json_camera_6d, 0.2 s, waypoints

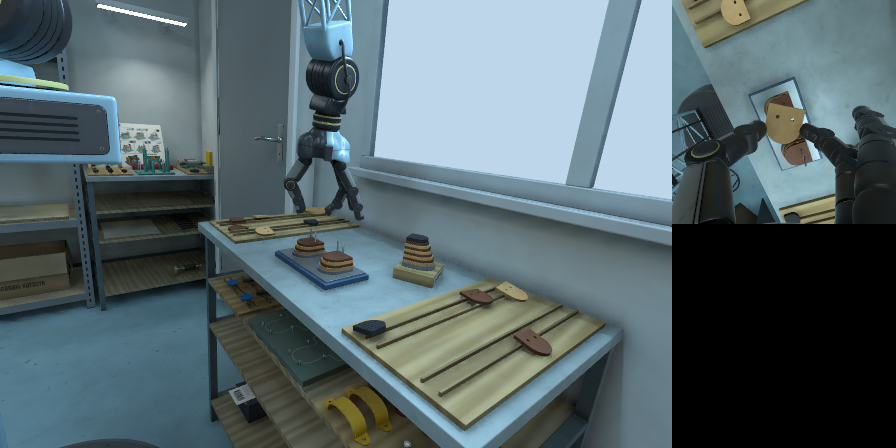R -46 -43 815, -14 91 39, 97 5 24, 43, tips 0 -35 176, 30 98 176, 0 31 178, -30 98 176. Base. Camera 307, 7 -96 -25
{"arm": {"position": [-0.046, -0.043, 0.815], "rotation": [-0.198, -0.407, 0.892, 0.970, 0.048, 0.237], "gripper": 0.043, "thumb": [0.000, -0.035, 0.176], "index": [0.030, 0.098, 0.176], "middle": [0.000, 0.031, 0.178], "ring": [-0.030, 0.098, 0.176]}, "base": [0.000, 0.000, 0.000]}

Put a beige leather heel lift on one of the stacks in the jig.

{"arm": {"position": [-0.036, -0.036, 0.794], "rotation": [0.103, -0.398, 0.912, 0.989, 0.137, -0.052], "gripper": 0.029, "thumb": [0.000, -0.029, 0.174], "index": [0.030, 0.098, 0.176], "middle": [0.000, 0.022, 0.175], "ring": [-0.030, 0.098, 0.176]}, "base": [0.001, 0.000, 0.000]}
